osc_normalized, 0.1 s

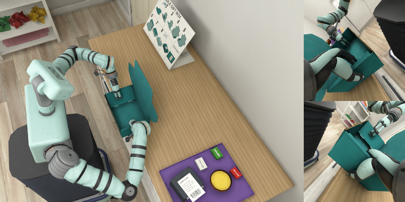R 425 -50 854, 0 0 -100, -10 99 0, 3, tips 13 24 104, 17 39 103, 3 39 104. L 384 177 904, 0 -1 -100, -17 98 -1, 41, tips 13 -13 104, 18 -66 105, 3 -67 104. Base. Camera 313 -709 2202, 17 51 -84, 95 -30 1

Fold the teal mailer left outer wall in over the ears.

[0.000, 0.000, 0.000, 0.000, 0.000, 0.000, 1.00, 0.000, 0.000, 0.000, 0.000, 0.000, 0.000, 0.000, 0.000, 0.000, 0.010, 0.006, -0.086, 0.000, 0.000, 0.000, -0.01, 0.000, 0.000, 0.000, 0.000, 0.009, 0.000, 0.000, 0.000, 0.000, 0.000, 0.000, 0.000]
